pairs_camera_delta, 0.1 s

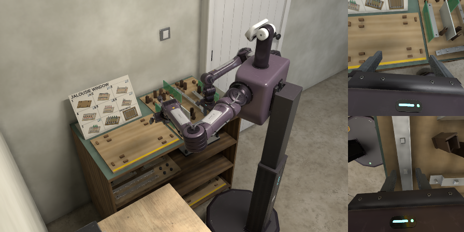R 227 1 2176, 3 78 63, -62 -48 62, 44. L -73 19 1822, -24 23 94, 92 -27 30, 110. Base. Camera 1425, -2 -78 -63

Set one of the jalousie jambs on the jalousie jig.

R: position x=+0 y=+11 z=+8 rotation rx=+0.0 ry=-0.2 rz=+0.5 | L: position x=+0 y=+0 z=+0
